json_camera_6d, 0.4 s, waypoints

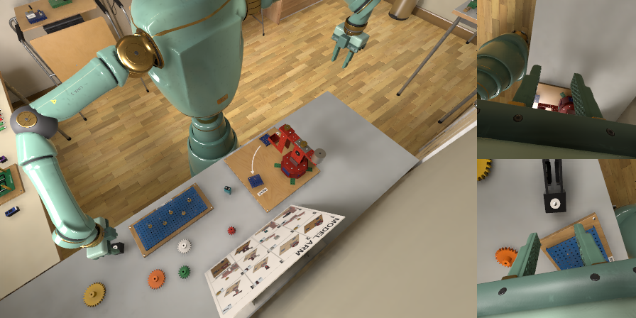R -422 285 776, 2 49 87, -35 -81 46, 48. L 392 -379 886, 1 50 87, 62 68 -40, 42. Base. Camera 913, -1 -49 -87
{"right": {"position": [-0.422, 0.285, 0.776], "rotation": [-0.936, 0.314, -0.156, -0.350, -0.813, 0.465], "gripper": 0.048}, "left": {"position": [0.392, -0.379, 0.886], "rotation": [0.785, -0.543, 0.299, 0.619, 0.676, -0.400], "gripper": 0.042}, "base": [0.000, 0.000, 0.000]}

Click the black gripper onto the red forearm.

{"right": {"position": [-0.473, 0.315, 0.782], "rotation": [-0.968, 0.225, -0.109, -0.250, -0.842, 0.478], "gripper": 0.048}, "left": {"position": [0.394, -0.381, 0.886], "rotation": [0.772, -0.560, 0.301, 0.635, 0.668, -0.388], "gripper": 0.042}, "base": [0.000, 0.000, 0.000]}
